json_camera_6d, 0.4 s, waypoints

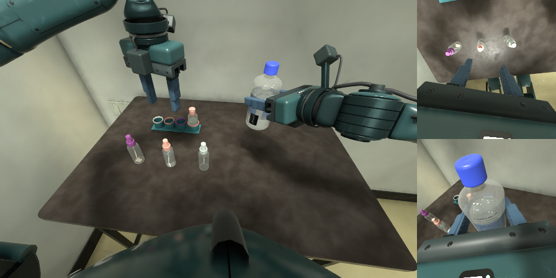R 131 -104 408, -45 -34 82, 87 -35 34, 63. L -102 -86 369, 0 71 71, 89 32 -32, 56. Base. Head 5 45. Camera 441, 0 -71 -71
{"right": {"position": [0.131, -0.104, 0.408], "rotation": [-0.173, -0.874, -0.454, 0.874, -0.349, 0.339], "gripper": 0.063}, "left": {"position": [-0.102, -0.086, 0.369], "rotation": [0.458, -0.626, 0.631, 0.889, 0.325, -0.323], "gripper": 0.056}, "base": [0.000, 0.000, 0.000], "head": [0.088, 0.786]}

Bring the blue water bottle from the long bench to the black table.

{"right": {"position": [0.124, -0.081, 0.456], "rotation": [-0.171, -0.874, -0.455, 0.874, -0.348, 0.340], "gripper": 0.053}, "left": {"position": [-0.067, -0.096, 0.375], "rotation": [0.797, -0.428, 0.427, 0.605, 0.563, -0.563], "gripper": 0.050}, "base": [0.000, 0.000, 0.000], "head": [0.088, 0.785]}
